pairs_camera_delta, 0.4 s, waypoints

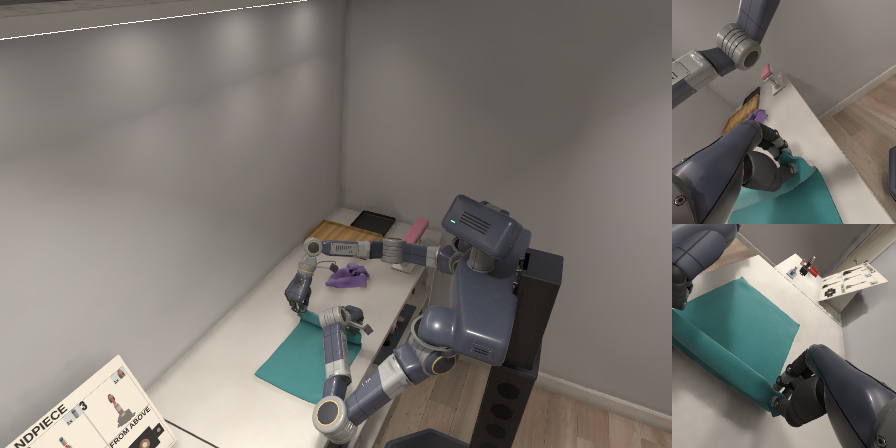R -122 313 1627, 0 84 55, -47 48 -74, 1, tips 15 28 124, 23 46 124, 4 44 124, -11 43 56, -22 42 51. L 64 366 1551, 6 74 67, -41 63 -66, 4, tips 20 -39 124, 23 -65 124, 9 -53 128, -10 -43 56, -22 -42 51. Base. Camera 1179, 2 -86 -51

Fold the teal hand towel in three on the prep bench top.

R: position x=-19 y=+25 z=-28 rotation rx=+2.4 ry=+0.6 rz=-0.9 grip=-1 thumb thumb_x=+1 thumb_y=+18 thumb_z=-6 index index_x=-3 index_y=-8 index_z=-4 middle middle_x=+1 middle_y=-6 middle_z=-4 ring ring_x=+0 ring_y=+0 ring_z=+0 little little_x=+1 little_y=-1 little_z=+0 | L: position x=-18 y=+26 z=-26 rotation rx=+5.5 ry=+1.6 rz=-2.4 grip=-4 thumb thumb_x=-3 thumb_y=-19 thumb_z=-7 index index_x=-1 index_y=+2 index_z=+0 middle middle_x=-4 middle_y=+16 middle_z=-8 ring ring_x=+0 ring_y=+0 ring_z=+0 little little_x=+0 little_y=+0 little_z=+0 | base forward=+0 left=+0 turn_left=+0.0
